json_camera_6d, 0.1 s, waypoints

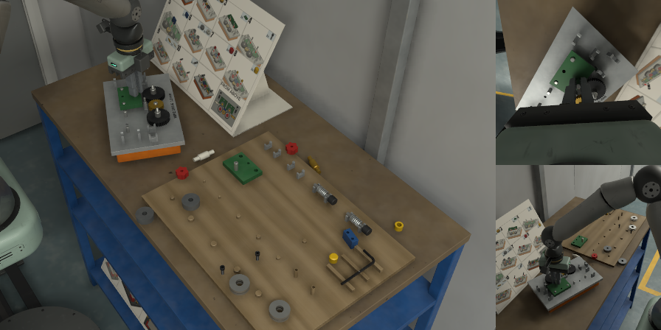R -277 -187 1546, -1 71 70, 56 -58 59, 9. Base. Camera 1040, 0 -71 -71
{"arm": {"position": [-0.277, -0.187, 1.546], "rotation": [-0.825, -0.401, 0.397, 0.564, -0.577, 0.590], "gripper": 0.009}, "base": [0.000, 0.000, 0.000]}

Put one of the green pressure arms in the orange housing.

{"arm": {"position": [-0.277, -0.184, 1.549], "rotation": [-0.822, -0.406, 0.401, 0.570, -0.574, 0.588], "gripper": 0.000}, "base": [0.000, 0.000, 0.000]}
